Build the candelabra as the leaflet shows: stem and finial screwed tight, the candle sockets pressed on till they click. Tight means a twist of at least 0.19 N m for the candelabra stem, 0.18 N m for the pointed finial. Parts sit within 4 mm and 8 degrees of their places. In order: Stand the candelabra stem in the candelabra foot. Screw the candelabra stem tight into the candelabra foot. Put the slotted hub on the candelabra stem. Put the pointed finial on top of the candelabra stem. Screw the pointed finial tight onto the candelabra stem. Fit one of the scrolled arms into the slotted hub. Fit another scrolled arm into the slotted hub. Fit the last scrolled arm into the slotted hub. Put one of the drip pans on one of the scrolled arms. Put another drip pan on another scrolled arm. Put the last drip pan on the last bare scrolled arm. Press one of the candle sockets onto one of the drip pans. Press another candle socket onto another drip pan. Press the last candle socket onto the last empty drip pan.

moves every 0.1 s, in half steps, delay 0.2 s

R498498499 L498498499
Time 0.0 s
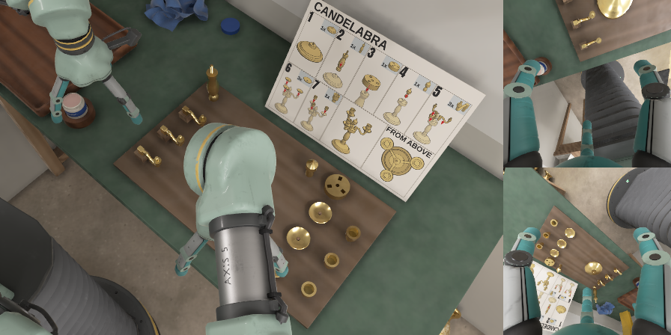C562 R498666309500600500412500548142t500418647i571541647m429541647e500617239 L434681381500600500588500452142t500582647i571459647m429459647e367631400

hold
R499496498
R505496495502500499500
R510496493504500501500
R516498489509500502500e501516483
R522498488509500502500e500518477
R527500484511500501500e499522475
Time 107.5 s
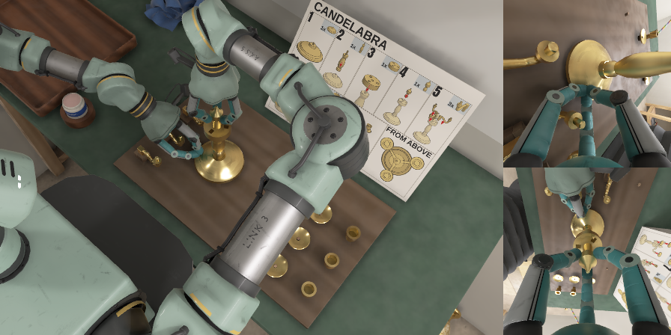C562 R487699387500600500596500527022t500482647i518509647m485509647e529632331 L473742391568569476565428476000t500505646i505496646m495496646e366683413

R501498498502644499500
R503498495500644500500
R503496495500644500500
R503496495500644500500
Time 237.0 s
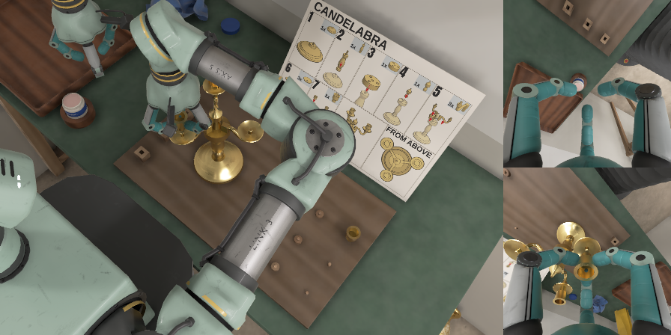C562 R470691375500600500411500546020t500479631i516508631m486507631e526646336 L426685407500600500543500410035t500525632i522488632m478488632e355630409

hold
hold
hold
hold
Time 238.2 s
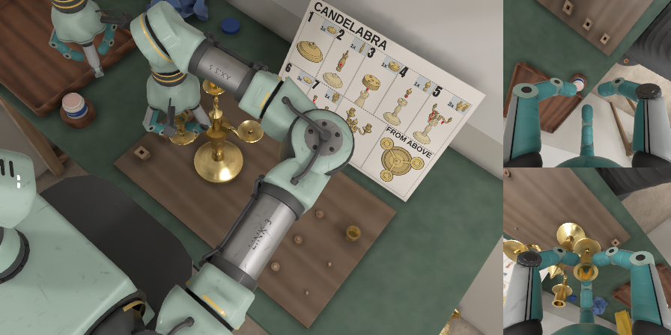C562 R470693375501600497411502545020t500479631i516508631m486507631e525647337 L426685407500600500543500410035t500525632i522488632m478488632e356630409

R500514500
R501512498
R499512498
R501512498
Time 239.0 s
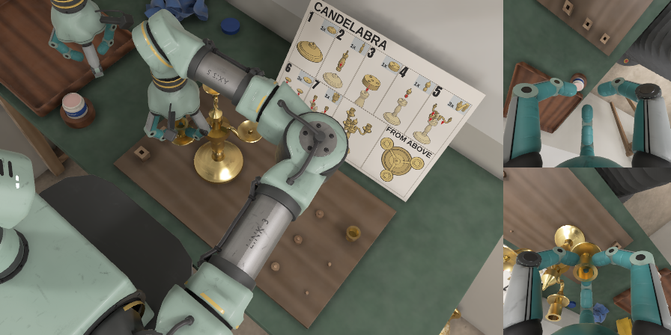C562 R470698376501600496411503545020t500479630i516508630m486506631e525650337 L425685407500600500543500410035t500525632i522488632m478488632e356630409

R503510497
R503506497
hold
R503500497
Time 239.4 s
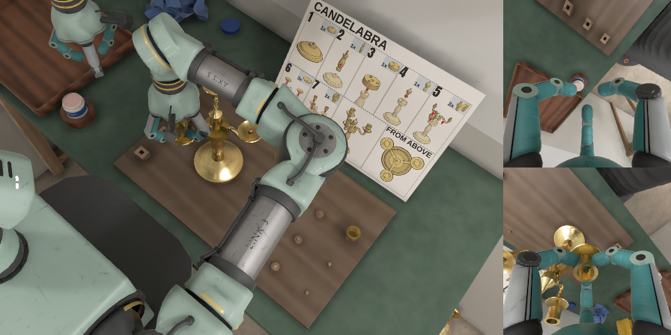C562 R470699376501600496411503545020t500479630i516507630m487506630e525651337 L425685407500600500543500410035t500525632i522488632m478488632e356630409

R503494497
R503492497
R501490498
R501490496
R501490496
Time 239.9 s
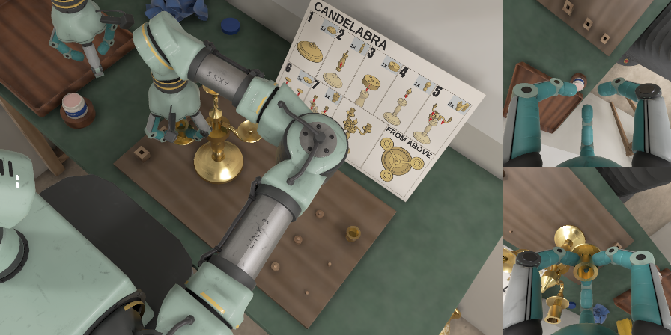C562 R470699376501600496411503545020t500479631i516507631m486507631e525650337 L426685407500600500543500410035t500525632i522488632m478488632e356630409

R499490496
hold
hold
R499494496
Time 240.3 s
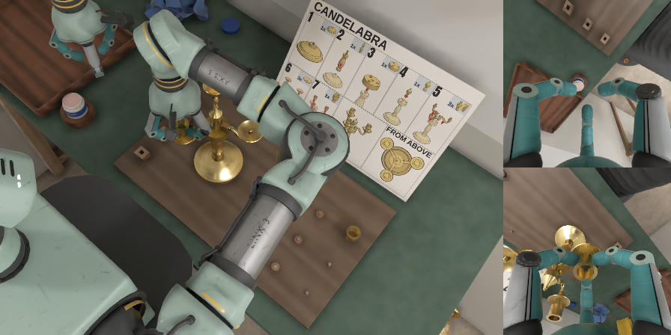C562 R470698376501600496411503545020t500479631i517507631m486507631e525649337 L426685407500600500543500410035t500525632i522488632m478488632e356630409

hold
hold
hold
R501500496t500507496i493493495m505496495
R501502496t500502499i497498499m502499499
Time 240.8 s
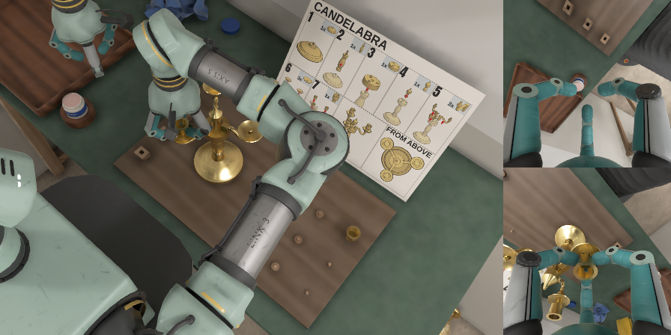C562 R470698376501600496411503545021t500479631i517507631m486507631e525649337 L426685407500600500543500410035t500525632i522488632m478488632e355630409

Rt500499500i501500500m499500500
R501502498t500498500i502501500m498501500
R501502498t500497500i503501499m497502500
R501498498t500496500i503501499m496502500
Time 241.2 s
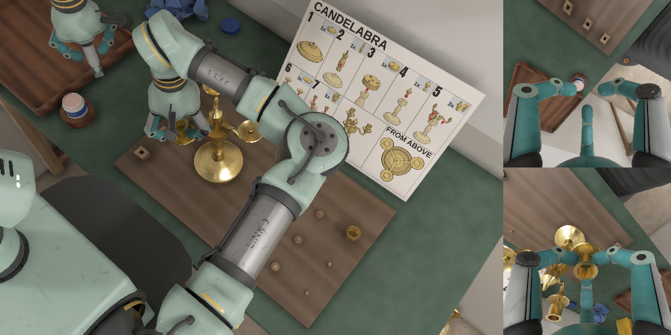C562 R470698376501600496411503545024t500477631i518508632m485507631e525650337 L425685407500600500543500410035t500525632i522488632m478488632e355630409

R501478496t500492501i509506500m489507501
R501456496t500494501i508506501
R502434493i505505501
R512426490
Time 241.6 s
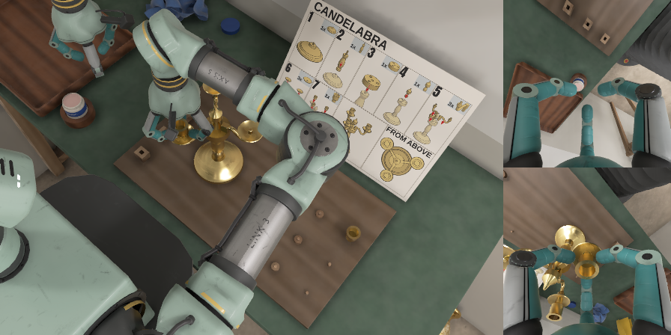C562 R470694376501600496411503545043t500469632i526514632m475514632e525648337 L426685407500600500543500410035t500525632i522488632m478488632e356630409

R544436479
R581454469500502500500
R612484456502502499500
R629512447
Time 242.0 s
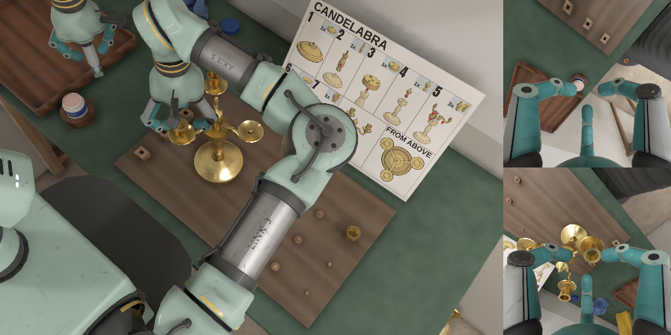C562 R476685373502600496411503546045t500469632i527515632m473515632e530640333 L425685407500600500543500410035t500525632i522488632m478488632e356630409

R637536441502502499500
R637550441
R633556442500504500500
R630556445
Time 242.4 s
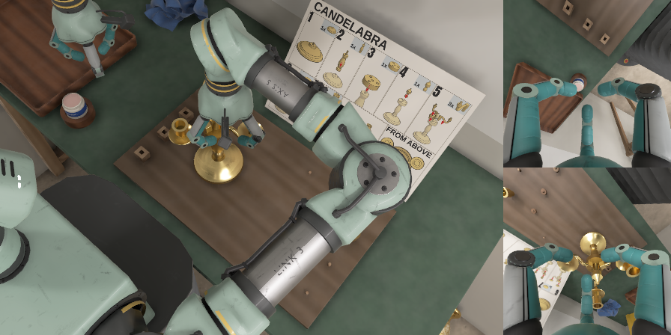C562 R502691363501600497412502547045t500469632i527515632m473515632e547643317 L426685407500600500543500410035t500525632i522488632m478488632e356630409

R629554447502502499500
R629554449502502499500
R633556448
R635560448502502499500
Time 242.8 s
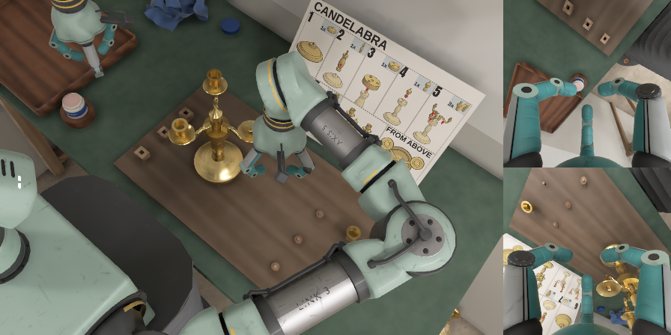C562 R522699356501600498412502548045t500469632i527515632m473515632e559649298 L426685407500600500543500410035t500525632i522488632m478488632e355630409

R634568446502502499500
R630578445502502501500
R620588448
R607598453502502499500
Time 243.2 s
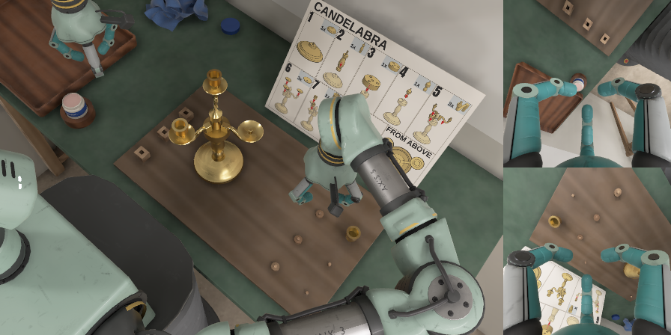C562 R547713346500600499413500549045t500469632i527515632m473515632e565655281 L426685407500600500543500410035t500525632i522488632m478488632e355630409

R581600463
R555596474501502498500
R527578484
R512558490
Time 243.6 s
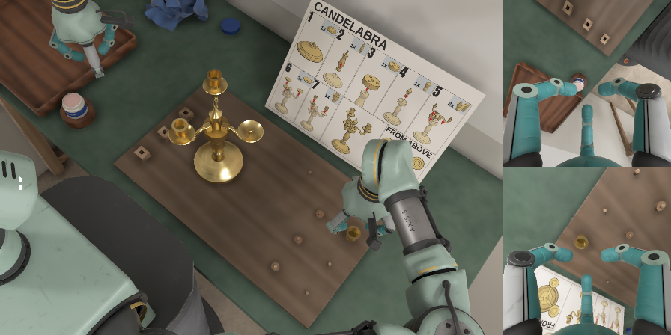C562 R560729341500600499413500550045t500469632i527515632m473515632e566664271 L426685407500600500543500410035t500525632i522488632m478488632e355630409

R503534495
R499518498
R499506498
hold
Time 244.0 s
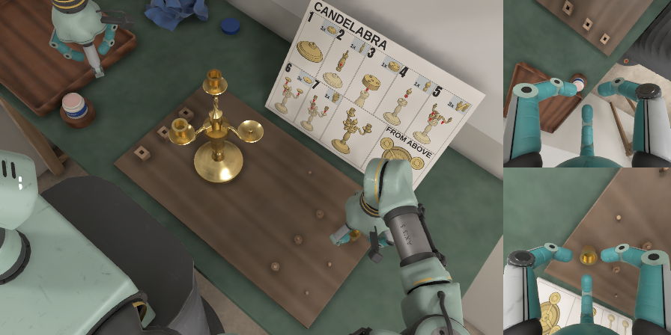C562 R562737340500600500414501550045t500469632i527515632m473515632e566669270 L426685407500600500543500410035t500525632i522488632m478488632e355630409

hold
R497498497
hold
hold
hold
